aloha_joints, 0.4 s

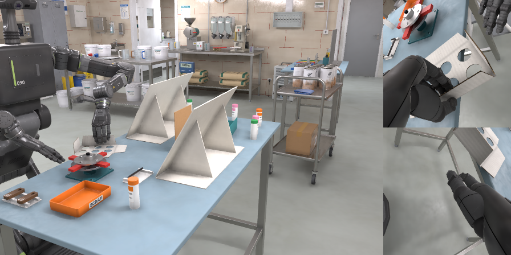R joints 35 64 -72 135 -142 53 -156, 272 -158 832, -6 -7 -100, 64 77 -9, 30, tips 55 104 74, 27 143 97, 4 154 102, -17 142 101, -40 124 84. L joints 68 48 -89 118 56 -48 22, 395 79 885, 0 -1 -100, -57 82 0, 7, tips 16 -36 123, 21 -57 124, 4 -59 125, -13 -61 122, -28 -63 109. Torso joints 333. Base. Camera 1470 -910 1380, -49 82 -30, 86 52 -1
[1.195, 0.832, -1.559, 2.053, 0.979, -0.831, 0.385, 0.08, 0.016, -0.036, 0.123, 0.021, -0.057, 0.124, 0.004, -0.059, 0.125, -0.013, -0.061, 0.122, -0.028, -0.063, 0.109, 0.619, 1.120, -1.263, 2.359, -2.480, 0.927, -2.718, 0.31, 0.055, 0.104, 0.074, 0.027, 0.143, 0.097, 0.004, 0.154, 0.102, -0.017, 0.142, 0.101, -0.040, 0.124, 0.084, 0.333, 0.000, 0.000, 0.000]

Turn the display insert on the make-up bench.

[1.195, 0.832, -1.559, 2.053, 0.979, -0.831, 0.384, 0.03, 0.015, -0.038, 0.124, 0.021, -0.056, 0.125, 0.004, -0.056, 0.125, -0.013, -0.056, 0.122, -0.028, -0.058, 0.109, 0.619, 1.120, -1.263, 2.360, -2.481, 0.928, -2.716, 0.31, 0.055, 0.104, 0.074, 0.027, 0.143, 0.096, 0.004, 0.153, 0.102, -0.018, 0.145, 0.097, -0.041, 0.125, 0.084, 0.333, 0.000, 0.000, 0.000]
